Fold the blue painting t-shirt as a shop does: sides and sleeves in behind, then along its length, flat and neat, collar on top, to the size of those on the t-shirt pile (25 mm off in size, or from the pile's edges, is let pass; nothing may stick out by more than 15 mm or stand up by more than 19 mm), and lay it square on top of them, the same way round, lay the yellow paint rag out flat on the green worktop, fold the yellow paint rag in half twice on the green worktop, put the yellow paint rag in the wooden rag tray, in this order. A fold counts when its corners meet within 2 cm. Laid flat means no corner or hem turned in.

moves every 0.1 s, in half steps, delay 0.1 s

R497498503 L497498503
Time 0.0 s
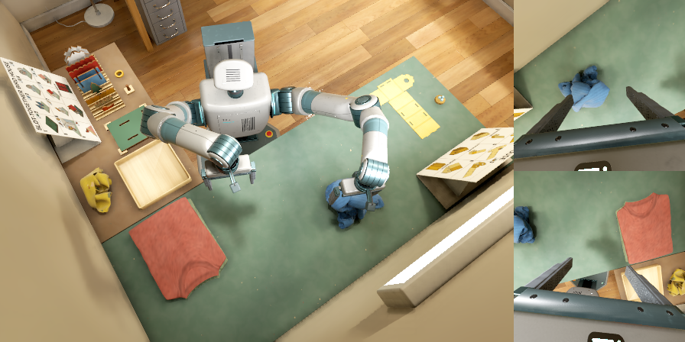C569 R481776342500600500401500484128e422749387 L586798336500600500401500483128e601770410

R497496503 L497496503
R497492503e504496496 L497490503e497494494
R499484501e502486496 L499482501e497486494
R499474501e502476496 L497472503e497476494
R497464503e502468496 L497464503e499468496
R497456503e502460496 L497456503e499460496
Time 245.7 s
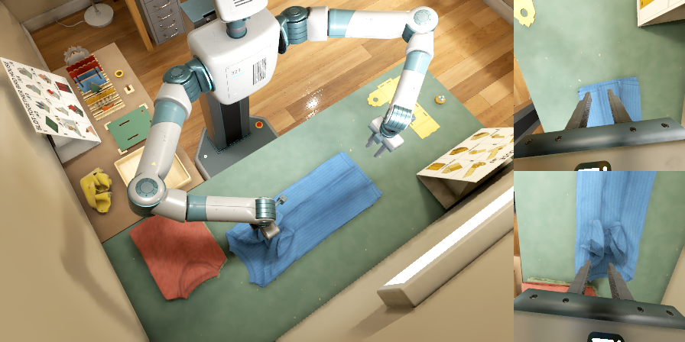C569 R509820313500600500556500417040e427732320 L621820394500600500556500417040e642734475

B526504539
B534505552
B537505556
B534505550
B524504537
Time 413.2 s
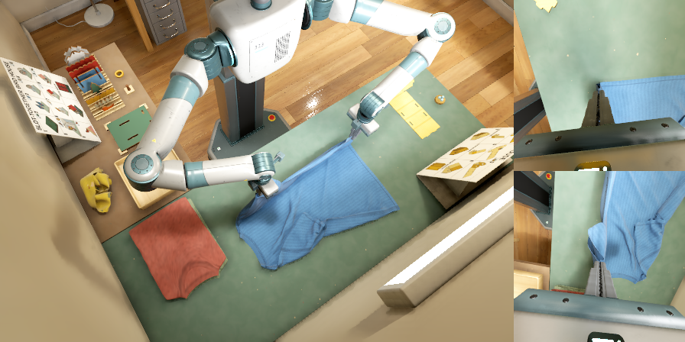C569 R507809346500600500559500419003e423728337 L608841419500600500559500419003e662743478

hold
L499500501
hold
L499500501
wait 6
R501498499
R506500497 L500500500
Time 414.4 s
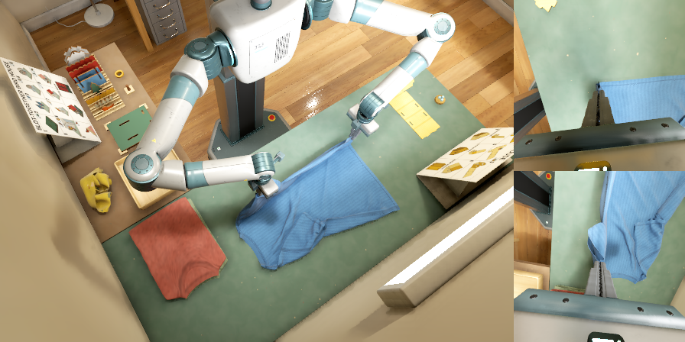C569 R507809345500600500559500419003e423728337 L608841419500600500559500419003e662743478

R514502492 L503500497
R522504488 L504502493
R530508483 L509502489
R538510479 L510504488
R545516472 L515506484
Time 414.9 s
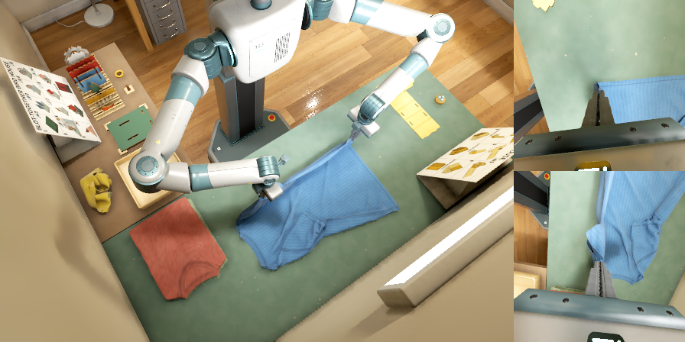C569 R513811342500600501559501419003e428729335 L610842417500600500559500419003e661744477

R552522462e558504486 L515508481
R557534452 L516512477e496502484
R560544444 L518516475
R562554437 L519518474
R559564434 L519524474
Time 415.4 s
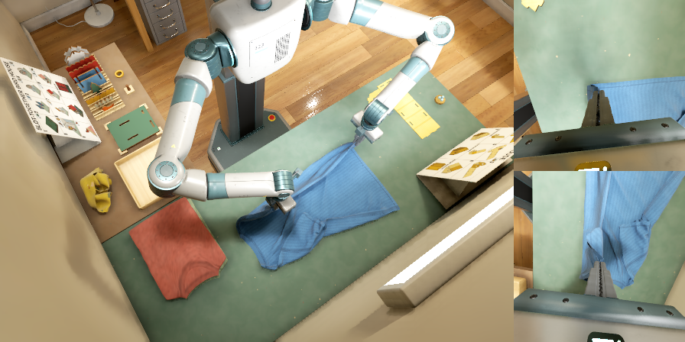C569 R524819331500600501559501419003e441731332 L613845412500600500559500419003e661744474

R555566435 L519524474
R550564437 L519524474
R547564442 L519524477
R544566445 L518524478
R541566448 L516522479
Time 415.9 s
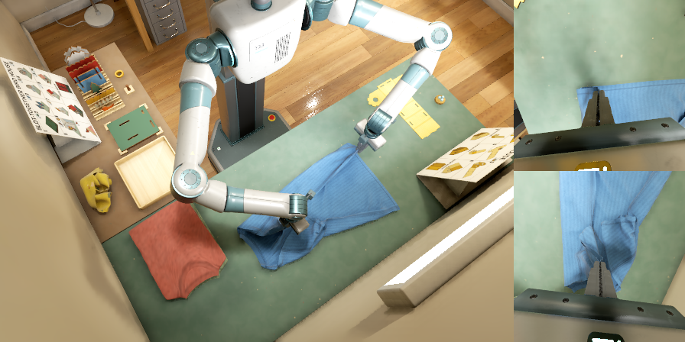C569 R535833318500600501559501419003e455740331 L618851406500600500559500419003e659748471

R539562450 L515522481
R533554456 L512520483
R528550463 L510518488
R524542470 L509514489
R518536475 L507512490
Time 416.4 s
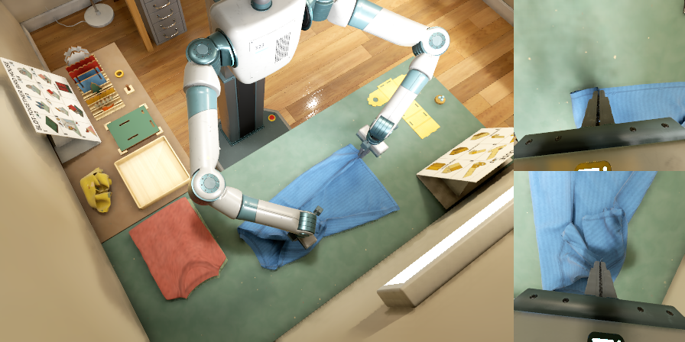C569 R543845308500600501559501419003e466749332 L621855403500600500559500419003e658750469

R513526479 L506510492
R510520485 L504508496
R506512489 L503504497
R503508494 L500502500
R501502499
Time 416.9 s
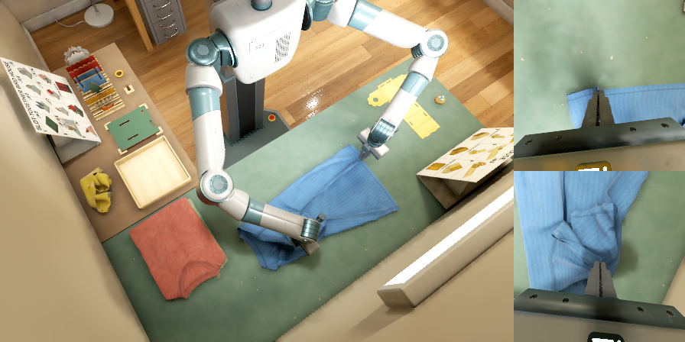C569 R545850305500600501559500419003e470752333 L622857401500600500559500419003e658751468

R500500500
hold
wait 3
R498494504e508494500
R497490508499502501500
R495482515499504501500
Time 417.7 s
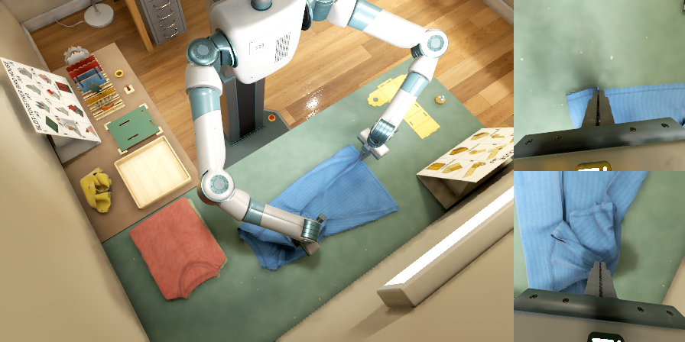C569 R545850305500600500559500419003e470752333 L622857401500600500559500419003e658751468

R491476522500506500500
R486468532500508500500
R482462542500510500500
R478458550500512500500
R478460556501512499500
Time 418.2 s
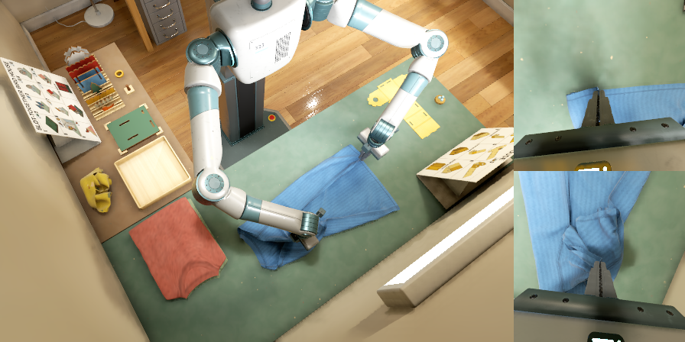C569 R543845311500600499555500416003e464747332 L622857401500600500559500419003e658751468

R480466557501512499500
R481476562503510500500
R481484562501510501500e485488498
R481494562501510501500 Le497498494
R479508560500510500500
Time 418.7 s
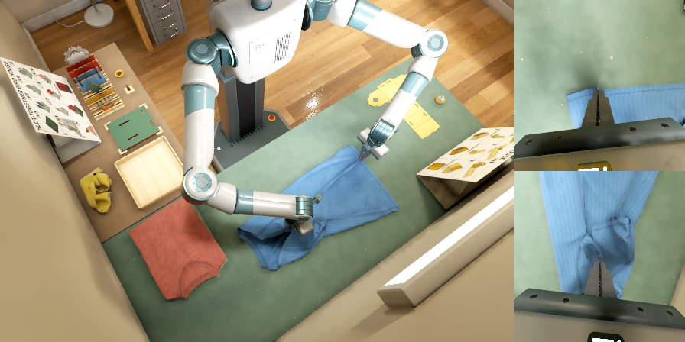C569 R539839323500600500548499412003e458743331 L622858401500600500559500419003e658752468

R479522563
R479532563500506500500 L499500501
R481534562
R483538555501504501500
R484542550
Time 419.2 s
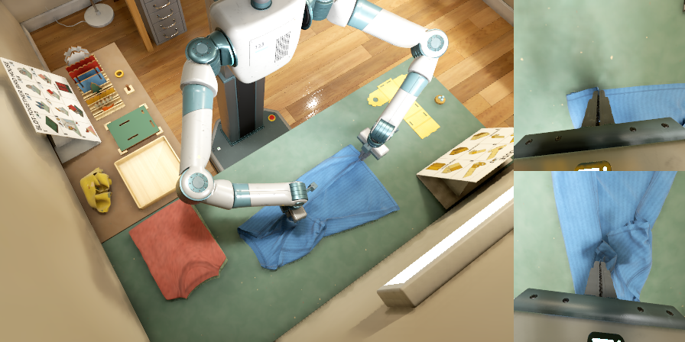C569 R535844336500600499543499410003e455747332 L622858401500600500559500419003e658751468

R486540543
R487538536
R491532528
R494526522
R495518515
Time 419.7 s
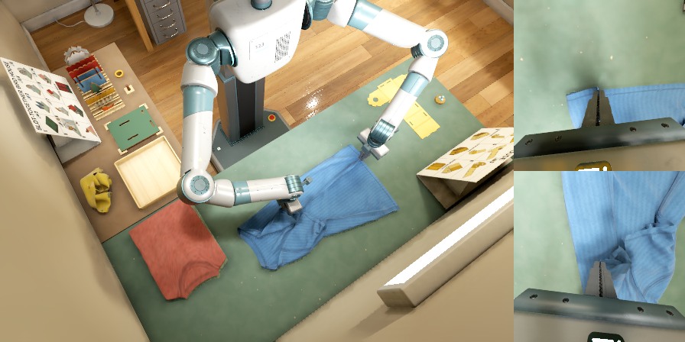C569 R533853343499600500543500410003e456752332 L622858401500600500559500419003e658751468

R497512511
hold
hold
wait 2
R496492501
R494486503
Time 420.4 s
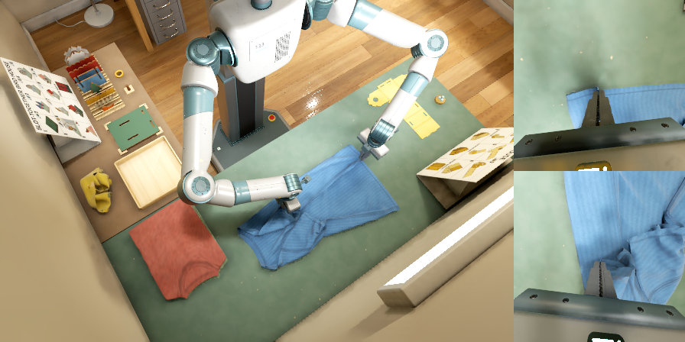C569 R532855345499600500543500410003e456753333 L622858401500600500559500419003e658751468

R491470503499498499500
R489456502500496500500
R484438501500494500500e482462495
R481424504500494500500
R473412509500492500500
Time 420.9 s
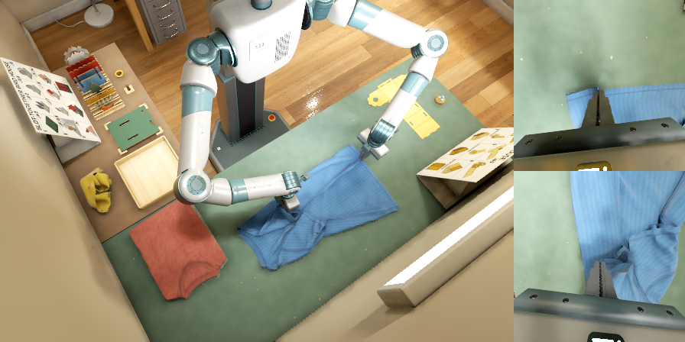C569 R530847345500600500545500411003e451747332 L622858401500600500559500419003e658751468

R464406517500492500500
R449412534501490501500e452448501
R439426549501490501500
R430442560501490501500
R428460567501490501500
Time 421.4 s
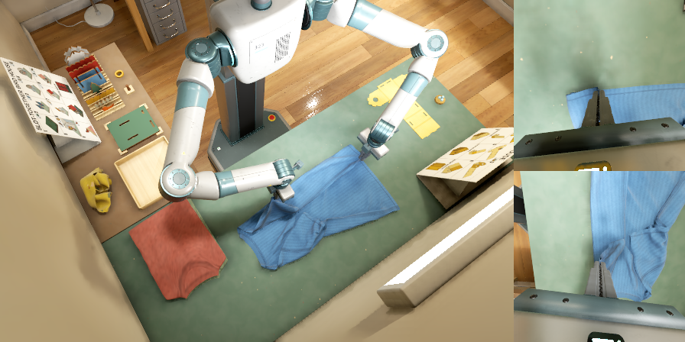C569 R521829351500600499551499414003e440737333 L622858401500600500559500419003e658751468

R428486572501490501500
R432512577501490501500
R436536578501492501500e473524506
R441552580501492501500
R445566576
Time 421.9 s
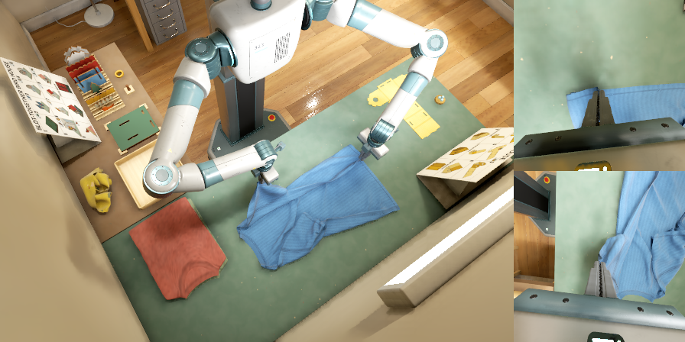C569 R506830367500600499557500418003e431740334 L622858401500600500559500419003e658752468

R452574572500496500500
R457582568
R462584562
R468578551
R473566542
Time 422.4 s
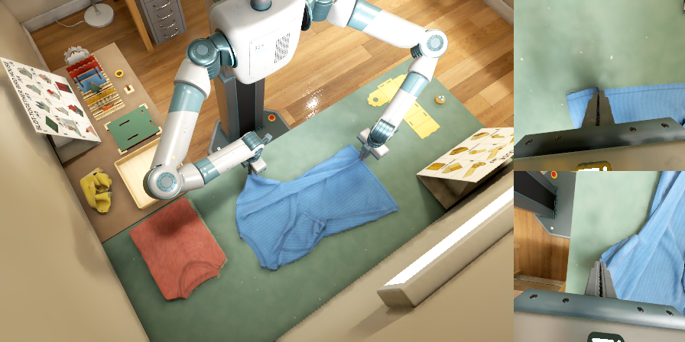C569 R497846381500600500559500419003e430755336 L622857401500600500559500419003e658752468

R479552530
R482542522
R490532515
R491524511
R496514507
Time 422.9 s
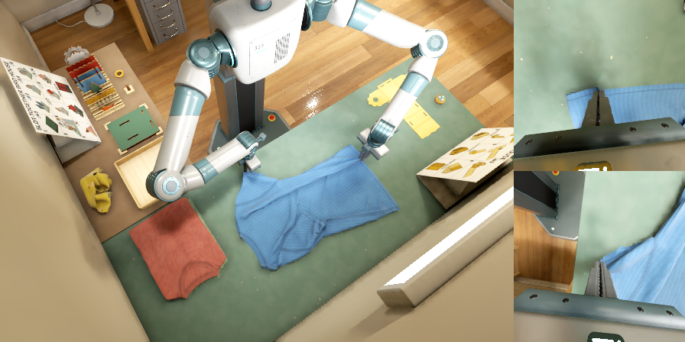C569 R493857386500600500559500419003e430762338 L622857401500600500559500419003e658752468

R496508507
R498504504
hold
hold
hold
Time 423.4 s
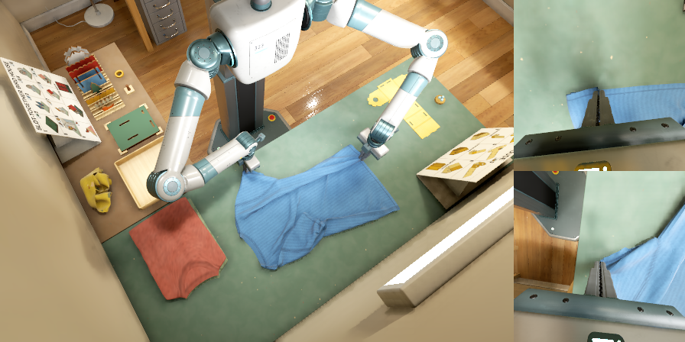C569 R493859387500600500559500419003e430763339 L622858401500600500559500419003e658752468

hold
R499500501 L500500500
R499502501500500500514 L501504499500500500515
R499502501503500500506 L501504499500500500505
R498502504506500503497e507488496 L503504497500500500510
R497500506507500504500 L502500496
R497498506507500504513 L503500494
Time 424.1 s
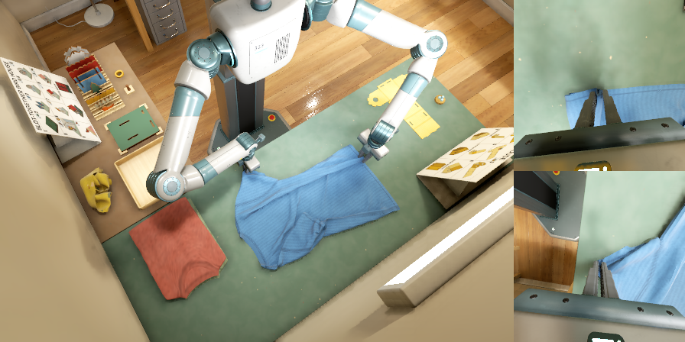C569 R492859387499600502559502419007e430762338 L622858400500600500559500419018e657752467

R496496504505500506500 L503500494
R496490504505500506516 L504498493499500499515
R496482507510500507500 L506496489499500499507
R496474507515500510500 L509496486
R500466503517500512500 L512498483
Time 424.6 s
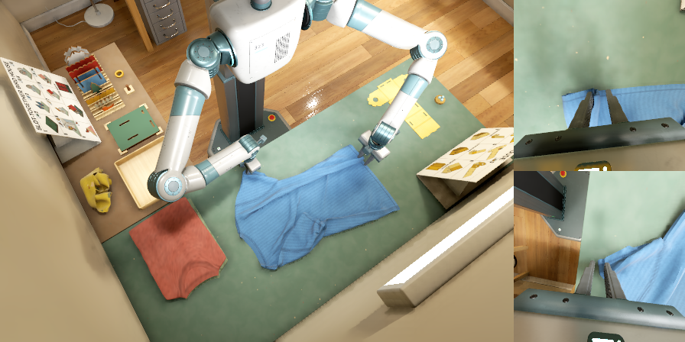C569 R492858388494600507558509419023e431759337 L623858398500600500559500419020e657752466

R504460499518500513504 L513498482
R513452491512498510500 L515494481
R520448484507496504500 L513488482500498500505
R526448475 L510478485
R531448471500496500503 L509468486500500500505
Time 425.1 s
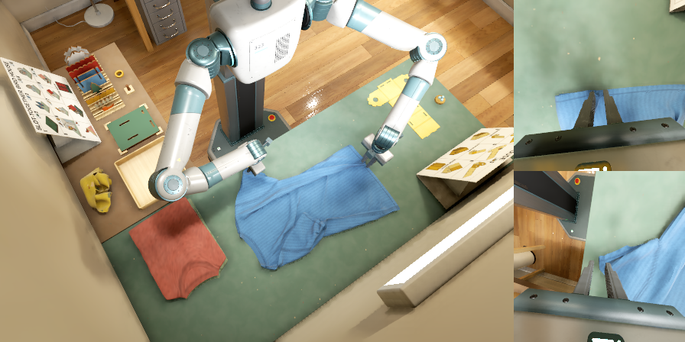C569 R494849386488598517559521422027e434752335 L626857394500600500559500419025e656751464

R536448469500496500500 L510460488
R546452468500496500500 L515454486e502472496
R565458464497496497500 L522454485500498500500
R582466459494496497503 L530456483500494500503
R598474455492496494500e578474487 L539458480500492500500
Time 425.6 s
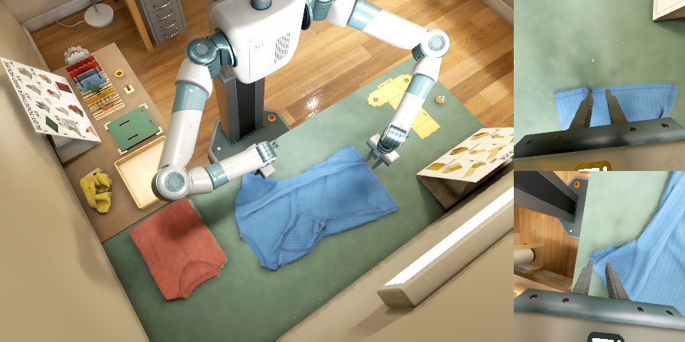C569 R504839378488598516561520423033e442744333 L629849391500600500559500419034e657746464

R606478453492494494500 L545458478500492500500
R615478453493494493500 L546458476500492500500
R618478453493494493503 L546458476500492500503
R619478452492496491500 L546458476499492499500
R618482450490496493500 L545460478500492500500
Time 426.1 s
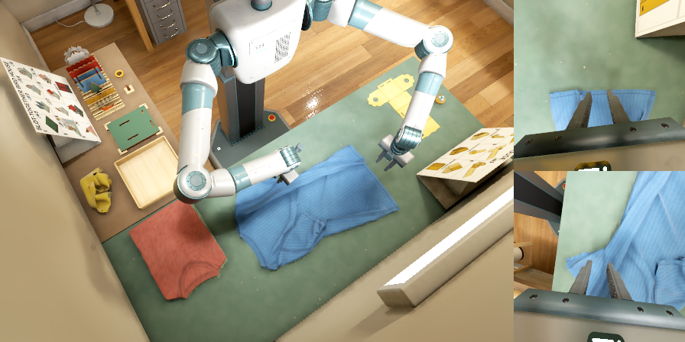C569 R528834368491599510565514425036e460741331 L639840385500600500564500423037e657742463

R616480452490496493500 L545460478500492500500
R615478450490494493503e586486510 L545462478500492500504e495482486
R616476449492494491500 L546462476499492499500
R616476449492496491500 L545464478499494499500
R615476453492496491500 L532472484
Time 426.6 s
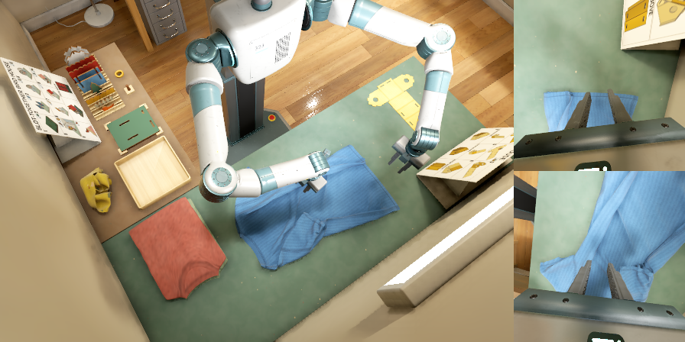C569 R554830357496600504568506427039e479738333 L650833380500600500569500427041e656739461

R608478457492496491500 L514484492500498500500
R573484470
R536490486496498496504
hold
hold
